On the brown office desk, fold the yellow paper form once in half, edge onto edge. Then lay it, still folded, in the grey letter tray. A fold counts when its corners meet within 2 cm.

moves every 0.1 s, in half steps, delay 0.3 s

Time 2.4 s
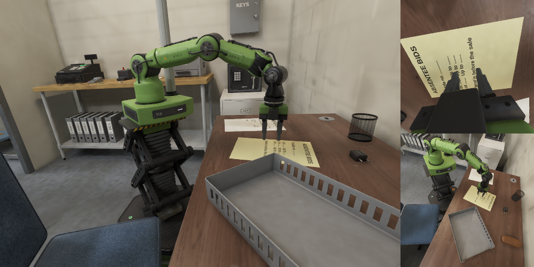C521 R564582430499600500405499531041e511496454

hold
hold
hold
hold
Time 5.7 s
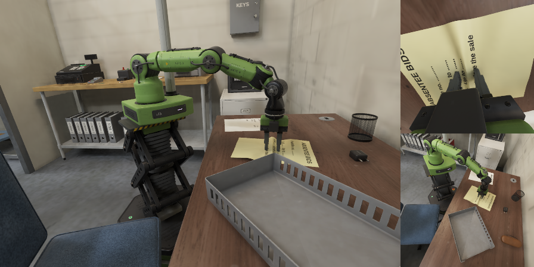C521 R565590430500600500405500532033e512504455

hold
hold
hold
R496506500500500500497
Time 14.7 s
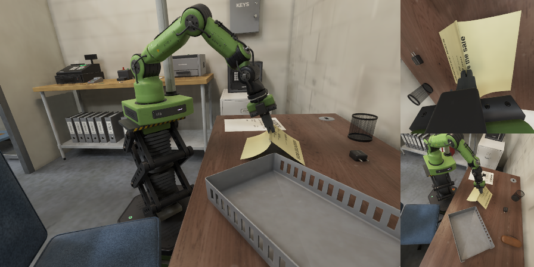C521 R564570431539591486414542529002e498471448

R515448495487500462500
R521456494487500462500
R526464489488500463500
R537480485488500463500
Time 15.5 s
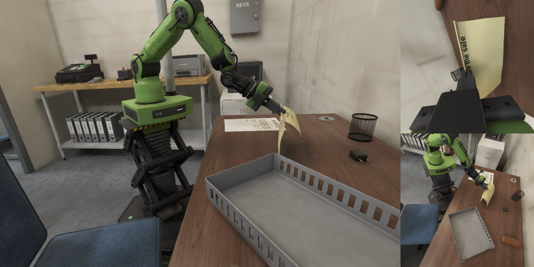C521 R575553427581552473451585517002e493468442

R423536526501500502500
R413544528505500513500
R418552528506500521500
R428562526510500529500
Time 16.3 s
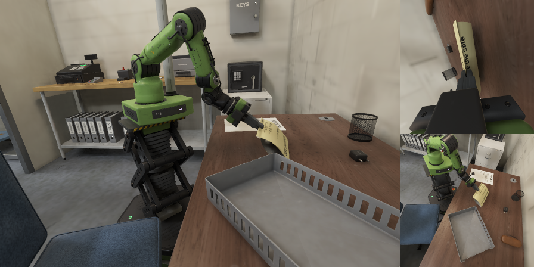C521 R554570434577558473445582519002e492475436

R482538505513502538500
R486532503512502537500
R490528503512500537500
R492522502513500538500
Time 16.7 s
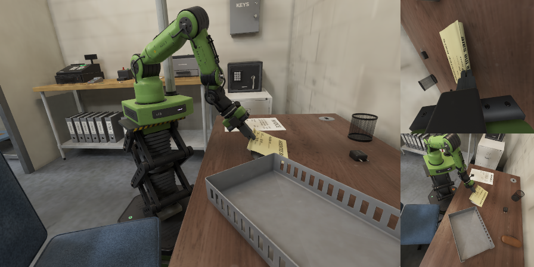C521 R547583437556581481424559526002e496473442

R492518502512500537500
R495512503511500530500
R495508503507500523500
R496504502504500512500
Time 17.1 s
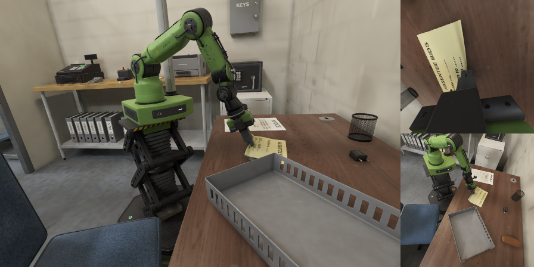C521 R546588437536593488412538530002e498474444

hold
hold
hold
R497478495498504496500
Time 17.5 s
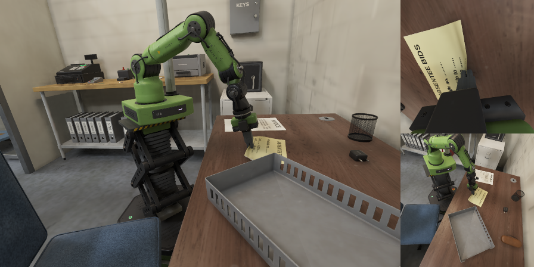C521 R546590437523597492408524532002e500476447

R498452487494508492500
R497418477489512488500
R499398471486516485500
R500386469485518483500
R501386466486520480500
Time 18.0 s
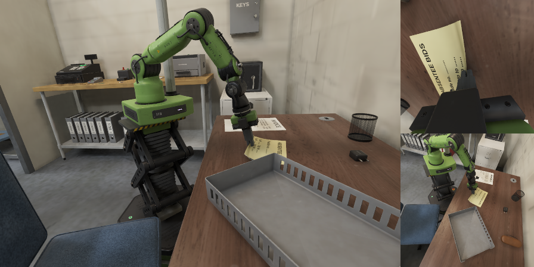C521 R546585436525596489410527534002e499472447

R499390458486520480500
R500396446484520481500
R499408428481522480500
R500422412483522480500
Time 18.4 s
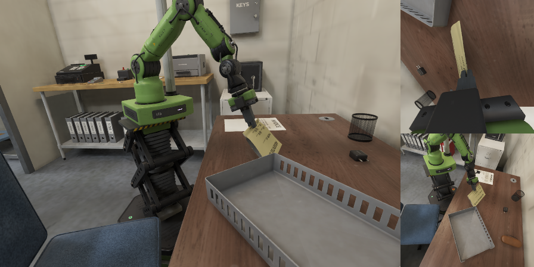C521 R546563429534591476419542541002e490456452

R502444398484520481500
R502462389485518483500
R502480385487516484500
R502490385487516484500
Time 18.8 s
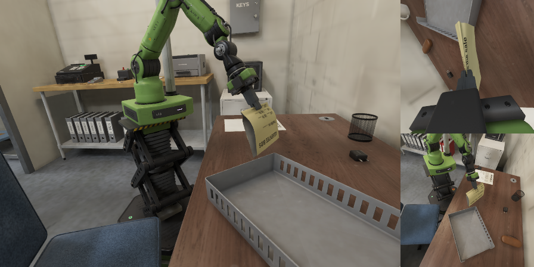C521 R546544415542581460433557546002e483447455

R501494383487516484500
R501494387487514484500
R499494384486514485500
R499494384486514485500
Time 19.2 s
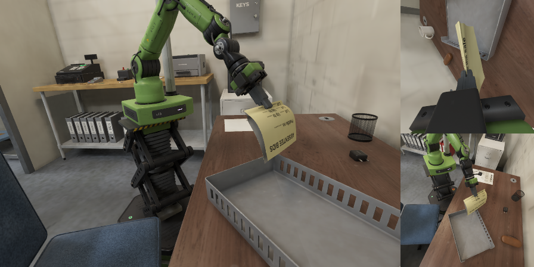C521 R547539391544572447446569548002e482452447

R502494385487516484500
R500494386487516484500
R500494386488514486500
R500494390488514486500
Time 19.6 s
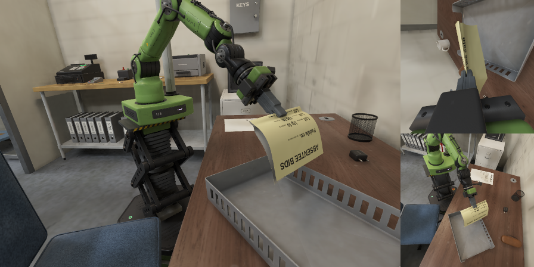C521 R548538366545562436459578546002e483461438

R500494408489512488500
R499496436491508491500
R499496467495504494500
hold
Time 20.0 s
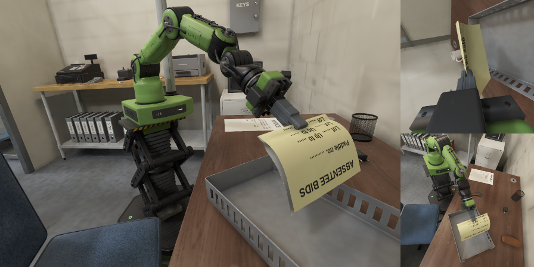C521 R549538342543552426472585544002e485477429

hold
hold
hold
hold
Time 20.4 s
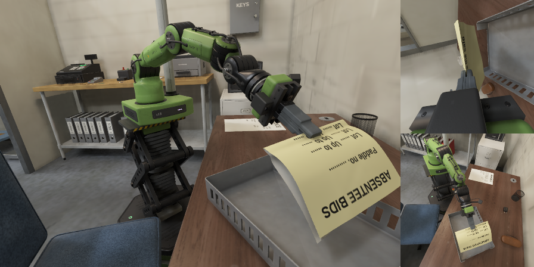C521 R549537333542547423477588542002e486486426

hold
R499498503
hold
hold
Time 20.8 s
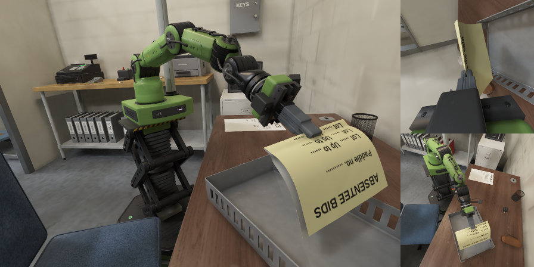C521 R549537333542547423477588541002e486486426

R496498502
hold
hold
hold
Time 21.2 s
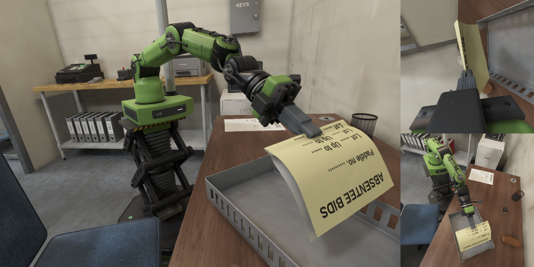C521 R549538333542547423477588541002e486486426

hold
hold
hold
hold
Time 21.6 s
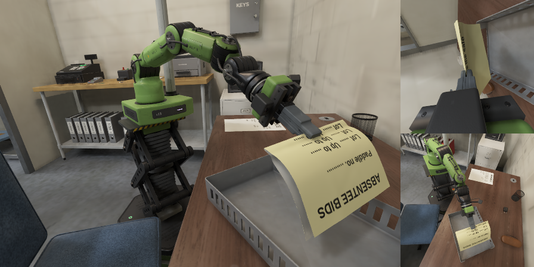C521 R549538333542547423477588541002e486486426

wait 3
R499516498497500499500
R500538496494500496500
R503566492491500496500
R501582493490500494500
R496590502496500497500
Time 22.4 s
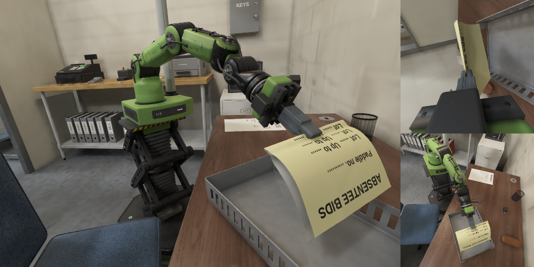C521 R549540333542546422478589540002e486489425

R488584515505500502500
R481576532515500508500
R474572542524500512500
R476562541528500515500
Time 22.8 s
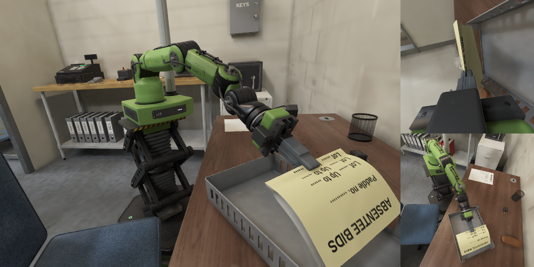C521 R549556332543542420480591537002e488501424

R479558533526500516500
R481556530525500514500
R484554526524500512500
R488542520518500509500
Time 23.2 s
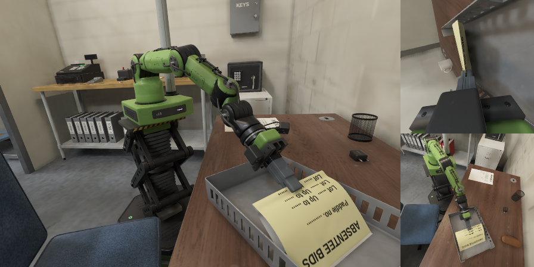C521 R546571339540556427473583549002e487502424

R489530514513500507500
R493512508
R497502504503500501500
hold
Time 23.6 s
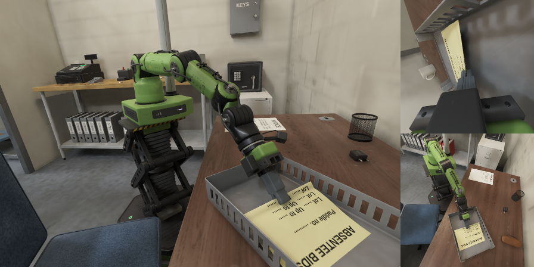C521 R543583344534571438466571562002e487507424

hold
hold
R496496502
R496496502500500500514
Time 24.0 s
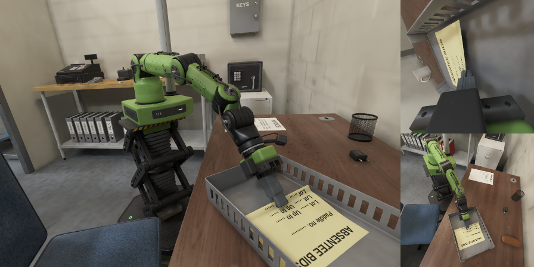C521 R542585345533573440465568564002e488509424

hold
hold
hold
hold
hold
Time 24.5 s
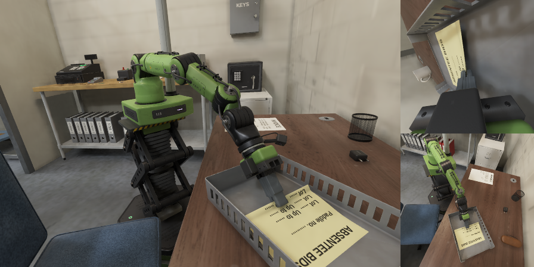C521 R542585345533573440465568564015e488509424

R496490505
R492474511
R488452520500500500506e502430504
R482434527e497408508
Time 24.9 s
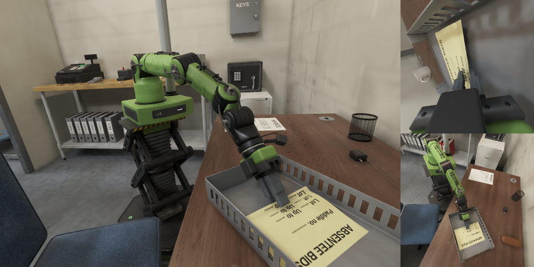C521 R542585345533573440465568564016e488509424

R481422532500500500513e490404507
R481418530e484408513
R481418530500500500521
R481418530
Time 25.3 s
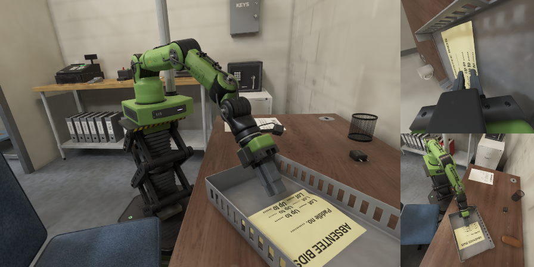C521 R540574350533573440465568564016e486490425

R484426526503500501524
R488442520
R490464512
R494482505
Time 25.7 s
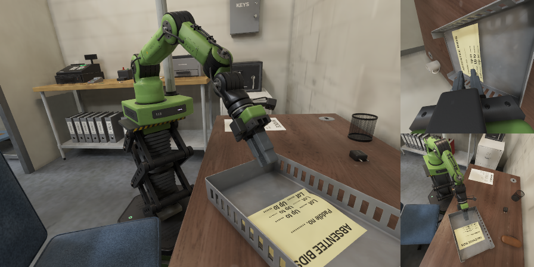C521 R537560355533572440465569563024e483476428

hold
R498498501
hold
hold
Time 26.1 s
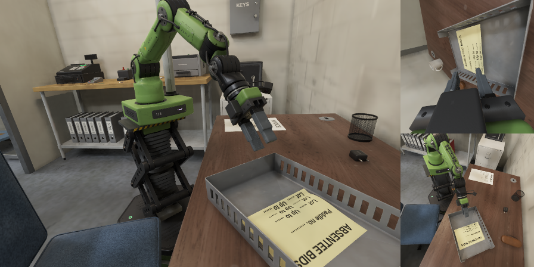C521 R535551358533573440465568564040e481468431

hold
hold
hold
hold
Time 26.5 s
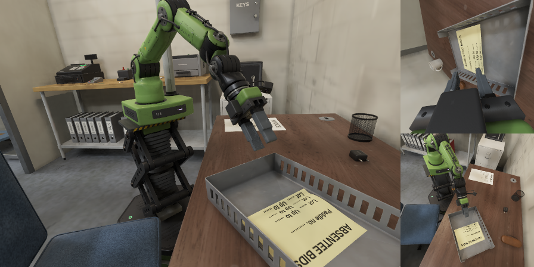C521 R535552358533573440465568564040e481468431

hold
hold
hold
